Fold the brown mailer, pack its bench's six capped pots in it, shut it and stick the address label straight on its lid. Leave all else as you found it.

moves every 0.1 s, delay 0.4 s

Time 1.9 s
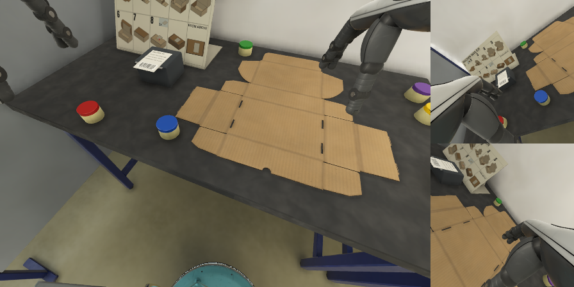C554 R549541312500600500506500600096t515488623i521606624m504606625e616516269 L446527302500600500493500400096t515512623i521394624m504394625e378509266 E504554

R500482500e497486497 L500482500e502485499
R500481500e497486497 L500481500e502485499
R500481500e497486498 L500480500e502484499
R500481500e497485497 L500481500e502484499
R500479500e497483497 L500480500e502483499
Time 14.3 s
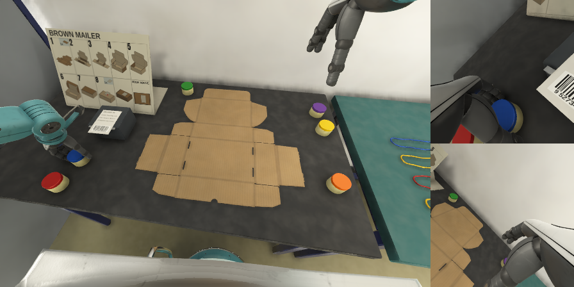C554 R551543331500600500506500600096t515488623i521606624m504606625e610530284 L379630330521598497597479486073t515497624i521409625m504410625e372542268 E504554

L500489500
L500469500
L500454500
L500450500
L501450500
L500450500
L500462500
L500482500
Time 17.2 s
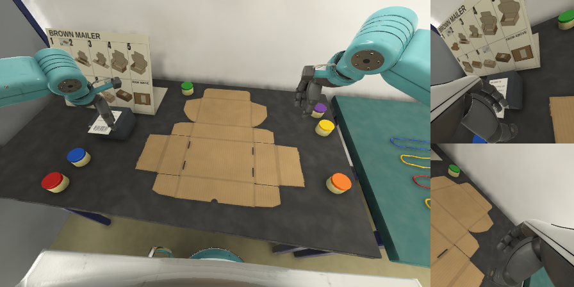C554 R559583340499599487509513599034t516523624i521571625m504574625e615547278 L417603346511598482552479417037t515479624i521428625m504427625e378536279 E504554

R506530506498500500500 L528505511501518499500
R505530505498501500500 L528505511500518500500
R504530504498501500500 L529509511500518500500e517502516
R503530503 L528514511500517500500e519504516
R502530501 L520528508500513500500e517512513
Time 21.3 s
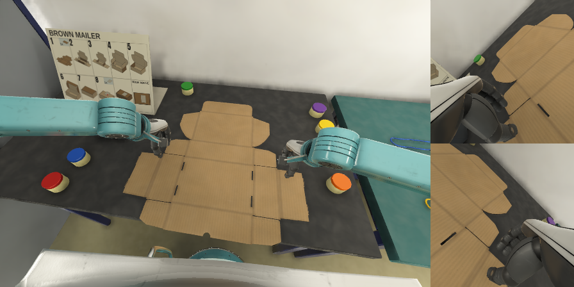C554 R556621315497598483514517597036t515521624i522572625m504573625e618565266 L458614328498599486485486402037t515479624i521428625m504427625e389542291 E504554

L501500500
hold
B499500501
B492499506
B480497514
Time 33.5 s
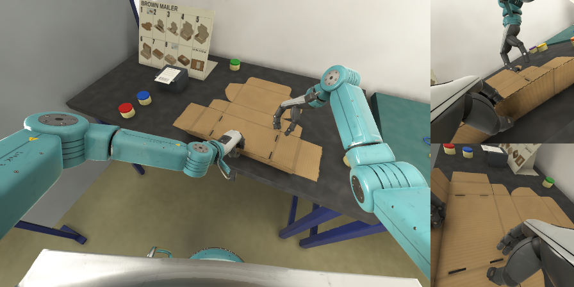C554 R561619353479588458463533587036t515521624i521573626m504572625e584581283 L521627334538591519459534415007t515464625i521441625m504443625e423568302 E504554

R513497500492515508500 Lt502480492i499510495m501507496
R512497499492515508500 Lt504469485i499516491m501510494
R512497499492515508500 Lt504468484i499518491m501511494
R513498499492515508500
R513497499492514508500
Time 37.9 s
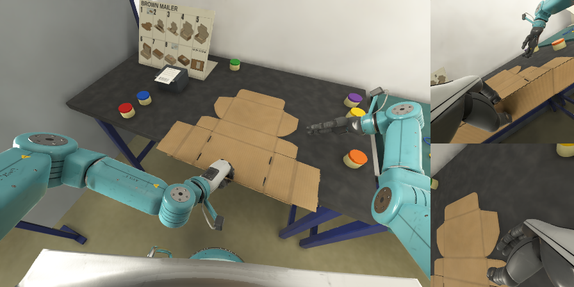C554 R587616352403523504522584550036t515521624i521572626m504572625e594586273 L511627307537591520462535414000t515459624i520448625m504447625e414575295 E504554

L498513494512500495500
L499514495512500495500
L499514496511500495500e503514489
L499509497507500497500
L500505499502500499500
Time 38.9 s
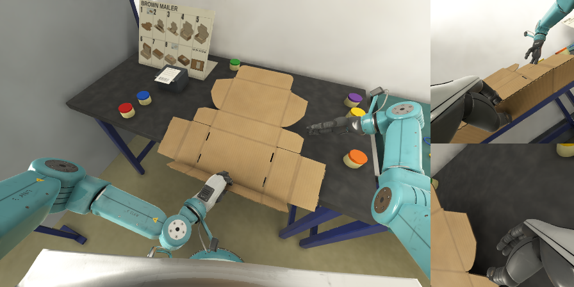C554 R587616352403523504522584550036t515521624i521572626m504572625e594586273 L510634305547577543468561427000t515459624i520448624m504447625e414586286 E504554

R465503501500499500500
R470504500
R474503500
R478503500
R480503500
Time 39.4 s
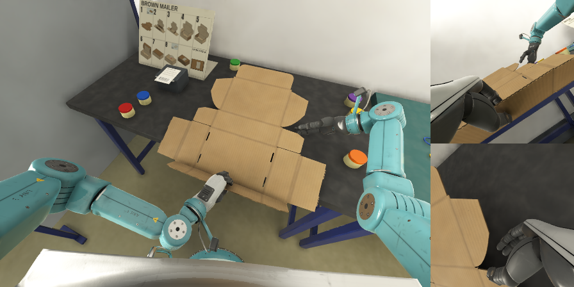C554 R574617352403523503522584550036t515521624i521572626m504572625e588590272 L511634305547577543468561427000t515459624i520448624m504447625e414586286 E504554

R481503500e494505496
R483502500e499503495
R490501500e501502496
hold
hold
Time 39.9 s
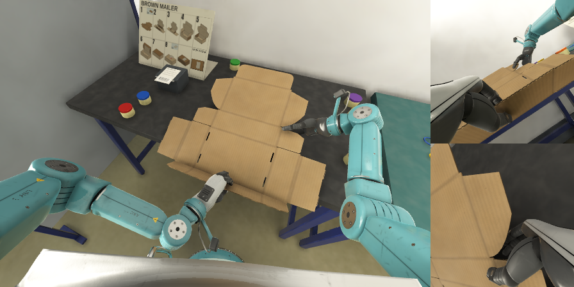C554 R561619352403523502521584550036t515521624i521572626m504572625e581595270 L510634305547577543468561427000t515459624i520448625m504447625e414586286 E504554

R500500500
Rt500502500i500497500m500498500
Rt500504500i500494500m500495500
hold
Rt500504500i500494500m500495500
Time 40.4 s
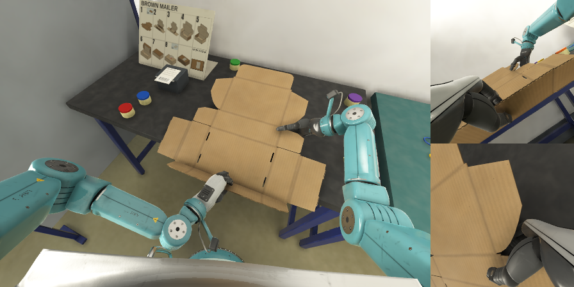C554 R558619352403523502521584550036t515521624i521572626m504572625e581596268 L510634305547577543468561427000t515459624i520448625m504447625e414586286 E504554

Rt500503500i500494500m500495500
Rt499503500i500494500m500495500
Rt499503500i500494500m500495500
Rt500504500i500494500m500495500 Lt503470485i500517492m501512493
Rt500504500i500494500m500495500
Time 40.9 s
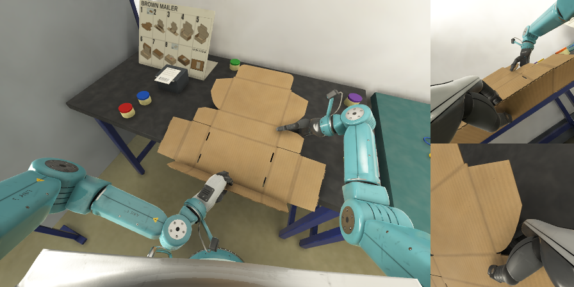C554 R558620352403523502521584550026t516525624i521566626m504567625e581596268 L510634305547577543468561427000t515459624i520448625m504447625e414586286 E504554

Rt500504500i500494499m500495500
Rt500504500i500494499m500495500 Li499516492m499513492
Rt500504500m500495500
Rt500504500i500497500m500495500 Li497514494
Rt500502500i500501500m500496500 L500500500i494509496m501511495
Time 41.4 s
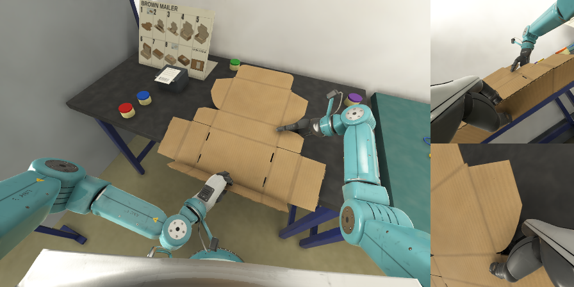C554 R558620352403523502521584550011t515531624i521556626m504558625e581596268 L510634305547577543468561427000t515459624i520448625m506447625e414586286 E504554

Rt501510497i499493497m500498498 Li495511495m501510495
Rt502521491i498485493m500495496 Lt504470485i499516492
Rt503529486i498479489m501493495
Rt503527487 Li500517491
Ri500478489m501493497
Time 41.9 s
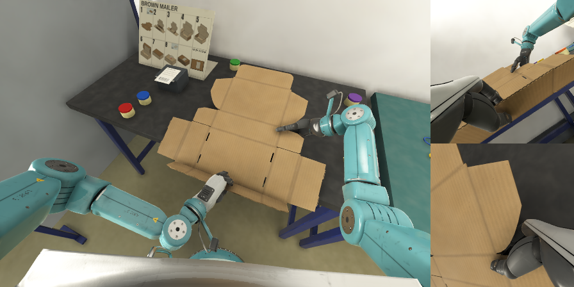C554 R558620352403523502521584550002t515535624i521552625m504551625e580596268 L510634305547577543468560427000t515459624i520447625m503447625e414586286 E504554

Rt503526488
hold
R501501500501500500500
R501504501505499499500 L500498502496500502500
R501506502508498499500 L501494503492500503500
R501505501 L501492504490499504500
R500502500503500500500 L501492503491500504500
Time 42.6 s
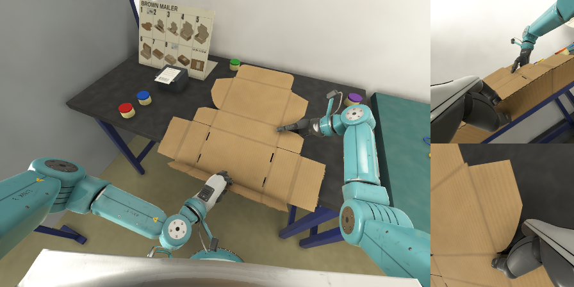C554 R558620352403523502521584550000t516538623i521551625m505549623e580596268 L510633305547577543468561427000t514459624i519447624m502447625e414586286 E504554

R499501499505499499500 L501492502492500503500
R498501497509498498500 L501493502493500503500
R498502496511498497500 L502493503494500503500
R498502496511499497500t500527487m499496497 L502493503495500502500
R496500493513498497500 L502493504495500502500e503489509
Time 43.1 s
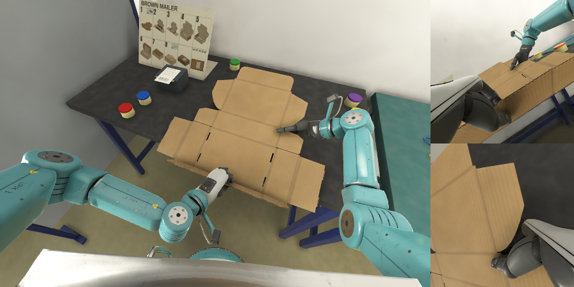C554 R558621353403524503522579558000t517538623i521551625m505548623e580598266 L511631306542585532464548420000t514459624i519447624m502447625e413582289 E504554

R495499490515497496500e500511478 L502493504495500502500
R494497488516497495500t498526488i498476487m500498499e504510475 L502495503496500502500
R493496487515497495500e502509475
R492495487515497495500
R492496487515497495500t496524488i497474486
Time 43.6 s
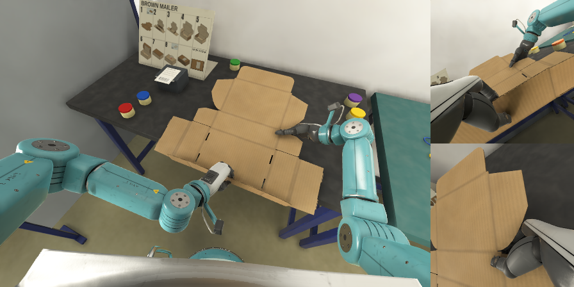C554 R557622350404529506524564573000t518539623i521553626m504547622e579601260 L511628307538590522462537415000t514459624i519447624m502447625e414578293 E504554

R491497486516497494500
R490499486517497493500t494523489i497474487
R489501485517497493500t493522490i497475488e497507473
R489501485517497493500e503504473
R489502485517495493500t493520490i497471485m501496498e503503476
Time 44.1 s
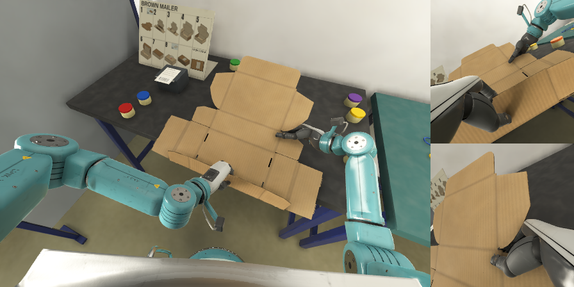C554 R556619345407536512526538589000t520541623i522555626m504547622e579606249 L510628306536592518461532414000t514459624i519447624m502448625e414576295 E504554

R489503485516493493500
R490503485516493493500
R492503486516492493500t496524489i498476487 Lt504470485i501519491m503510494
R493505487514490492500
R493506488511488491500
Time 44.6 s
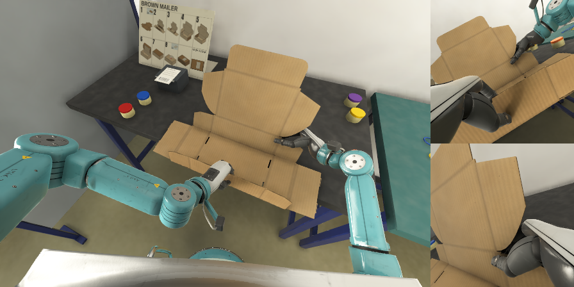C554 R553618339412543521525505597000t518540623i521553626m504549623e579609236 L511627307536591518462533414000t514459624i519447624m502448625e414575295 E504554

R493507488510487490500t496526487i498478488 Lt503471486i500518492m502512493
R493509488510486490500
R493512488509486489500 Li501519491
R493515488507487488500 Li503520490m499514492
R493521487506488486500t496529487i498480489
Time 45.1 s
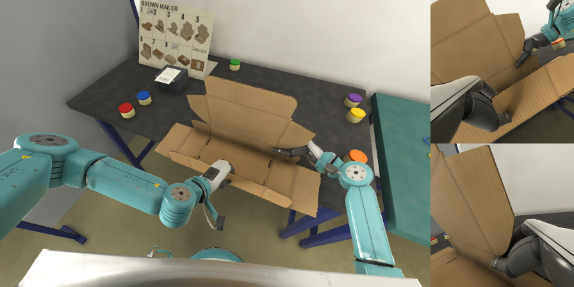C554 R550619333416550519508477597000t516537624i521550625m505549623e580609230 L511627307537591519462533414000t514459624i520446625m504447625e414575295 E504554

R494525487506488486500 Li501519491
R496522491502491491500t503533485i498482490m500491497 Li500517491m498514491
R499518496497496497500
R501512501493502503500 Li501518491
R504506506490506508500 Lt504470485i502519490
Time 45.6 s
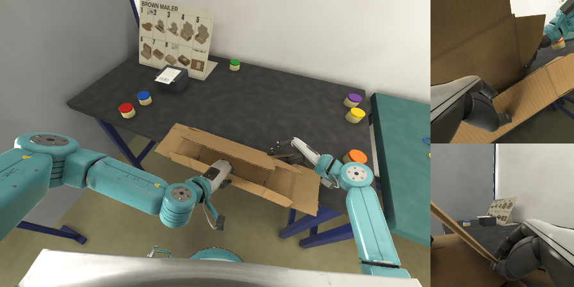C554 R547623327425564514483460590003t515533625i521549624m505552623e583608230 L511627307537591519462534414000t515459624i520447625m507448625e415575295 E504554

R506502509489509511500
R506498511489510512500 Li501518491m498515491
R505497511488510511500 Li499516493
R506496512488510510500t502529487i498480490m501490495
R506496513488510510500 Li501518491m500513493
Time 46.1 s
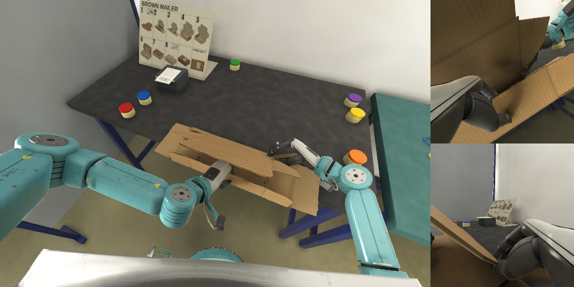C554 R548623328422561516489461591002t516534624i521549624m504553624e583608229 L511626307537591519462534414000t515459624i520447624m507448625e415575295 E504554

R506497513488511509500
R506498514487511508500 Li501519490m501512493
R506498515487511508500 Lm501511494
R506499516488512507500i499478489 Li500518491m500512493
R506500515489512506500 Li499516493m500513492
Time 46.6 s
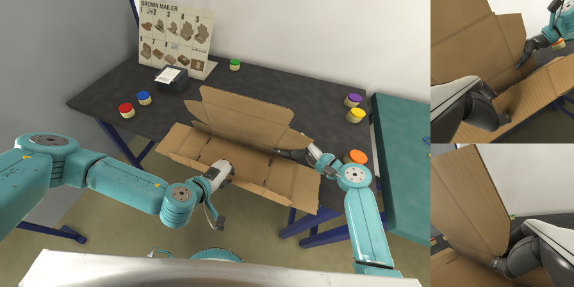C554 R550619334415548522514480597000t516537623i520550625m503550624e580609229 L511626307537591519462534414000t514459624i518447625m504447625e415575295 E504554

R504500509493507503500e499499506 Li498514494m502509495
R502500504 Li497512495m503507496
hold
Rt502526488i499477487 Li497515493m502511494
R500500499500500500500t502520492i499482491m501494497
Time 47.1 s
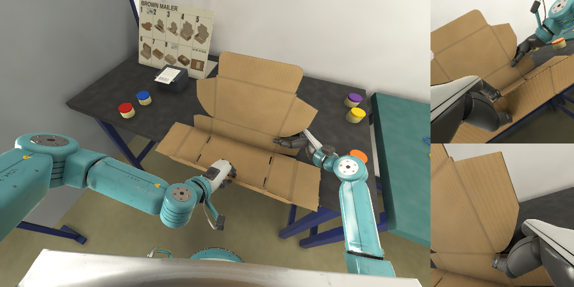C554 R553619342414542530535504594000t516538623i520551625m503550624e576610233 L511627307537591520462534414000t515459624i523448625m501448625e415576295 E504554

Rt500507498i500494498m501498499
Rt500499500i500501500m500501500 Lt503471486i499517492
Rt500499500i499501500m500501500 L500500500
Rt500499500i499501500m499502500 Li500518491
Rt500498500i500502500m500502500 Li501519490
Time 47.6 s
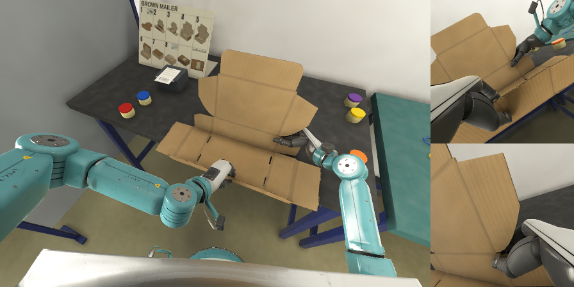C554 R554619343414542530535505593000t516538623i520551625m503549624e577609234 L511627307537591520462534414000t515458624i521446625m502447625e415576295 E504554

Rt500494500i500508500m500507500
Rt500489500i500516499m500514500 Li500518491
Rt499485500i501520498m500516500 Lt503471485i499516492
Rt499483501i501517500m501517501
Rt500489500m501513501 Li497514494
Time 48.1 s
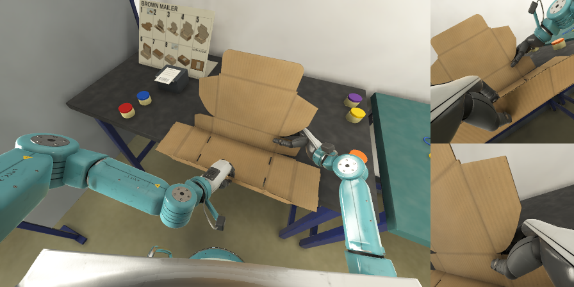C554 R554619342414542530535505593002t516536624i520554626m503552624e577609234 L511627307537591520462534414000t514459624i519447625m502447625e415576295 E504554

Rt500495501
Rt500499500i500502500
Li498516492
hold
Ri500499500
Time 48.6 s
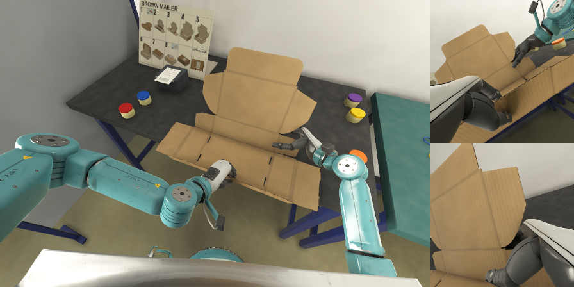C554 R554619342414542530535505593045t515516624i521578626m504575625e577609234 L511627307537591520462534414000t516459624i523447625m502447625e415576295 E504554

Lt501471485i495513494
hold
R501499500
R507497500498500501500i500499500 Li498517492
R515494499496500501500
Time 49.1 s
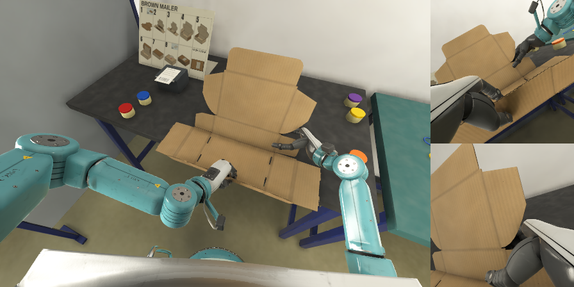C554 R554619342414542530535505593047t515516624i521579626m504577625e577609234 L511627307537591520462534414000t516459624i525447625m502447625e415576295 E504554

R518494499495500501500
R519493499496500502500 Li495514494
R519493499496500502500
R520492498496500502500
R528488495 Li498517492m503512494
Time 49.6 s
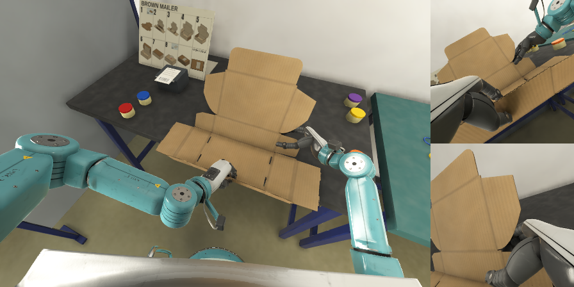C554 R557618342414542529535508593046t515516624i521577626m504577625e580609235 L511627307537591520462534414000t516459624i525447625m502447625e415576295 E504554

R537483490499500500500
R539480484501499497500
R534480480502498494500 Lt500470485i493512495m500512493
R521483476504496490500
R508487473506495488500
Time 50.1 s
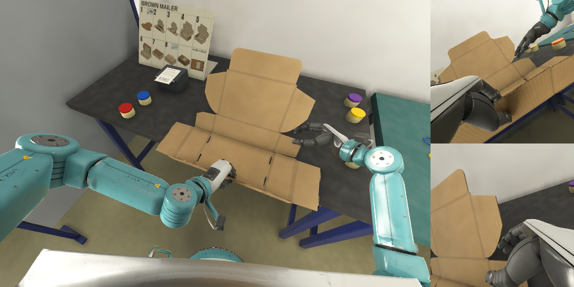C554 R571612340413541526535515592046t515516624i521577626m504577625e588606236 L511627307537591520462534414000t516459624i526447625m504447625e415576295 E504554

R501489471506495486500 Lt502470485i496515492m500514492
R498490471506495486500e503497475
R497490472506494486500e502497476
R498491472506494486500e502496476
R498491472506494486500 Li495514494m496515492
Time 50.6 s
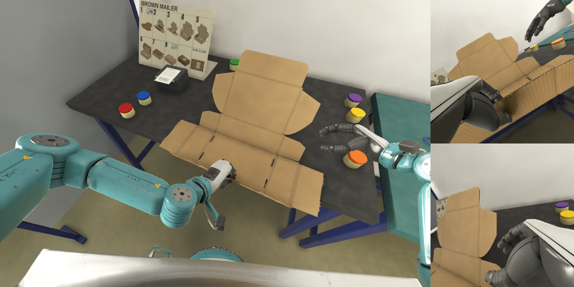C554 R583604328419553525531503595046t515516624i521577626m504577625e598601228 L511627307537591520462534414000t515459624i523447625m505446625e415576295 E504554

R497491474505495487500
R498494484503497492500
hold
R500500500500499500500 Lt503470485i496515493m498514492
hold
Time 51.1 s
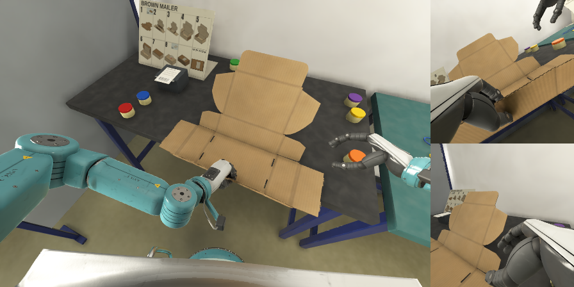C554 R582599313434571525521485597046t515516624i521577626m504577625e599599214 L511627307537591520462534414000t517459624i524448625m508447625e415576295 E504554

hold
Lt505470485i500517491m501513492
L501500506500502500500
L502498516500507500500
L503498525500511500500m498514492
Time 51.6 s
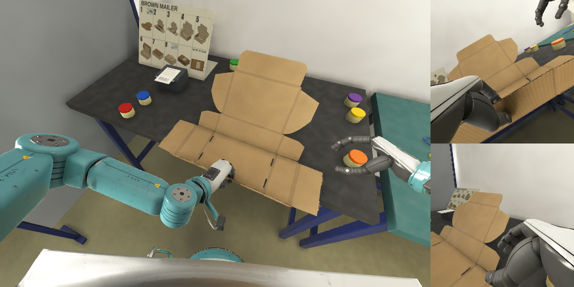C554 R582598310437573525518483597046t515516624i521577626m504577625e599598210 L511627307537591520462534414000t514459624i519447625m504447625e415576295 E504554

L504499528500512500500e495478510
L505499528500511499500e498479510
L504499528500510499500
L503499528500510500500m499512493
L503499528500510500500
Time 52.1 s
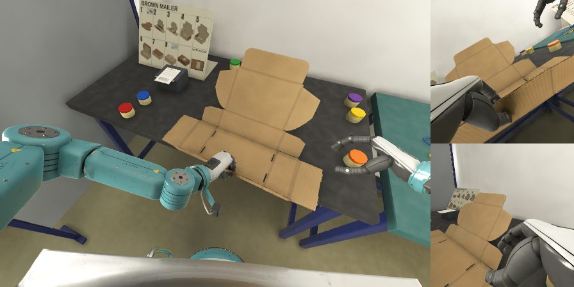C554 R582598310437573525518483597046t515516624i521577626m504577625e600598210 L512626315539591516452534419000t515459624i519447624m506447624e413571297 E504554

L500500524500512500500m501511494
L495502519500515500500t506470485m503508496
L492502512500513500500
L495500505500507500500i500519491m501510495
hold
